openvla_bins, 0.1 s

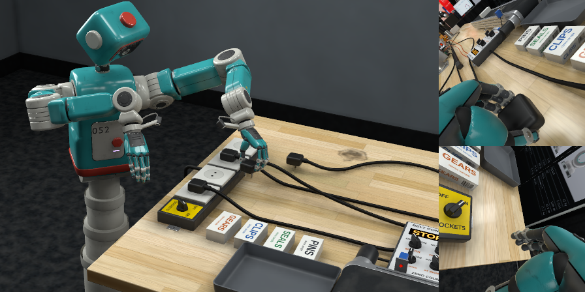R -178 58 1676, -3 90 44, 35 42 -84, 63, tips 10 -8 81, 14 69 82, 3 70 83, -8 70 80, -19 69 68. L 75 49 1775, -18 96 20, -80 -26 54, 30, tips 11 -10 82, 14 -49 83, 3 -49 83, -9 -50 81, -18 -43 72. Camera 912, 3 -90 -44

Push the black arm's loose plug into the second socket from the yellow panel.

128 128 128 128 128 128 255 128 128 128 128 128 128 128 128 128 128 128 128 128 128 128 125 127 130 128 140 133 60 128 128 128 128 128 128 128 128 128 128 128 128 128 128 128
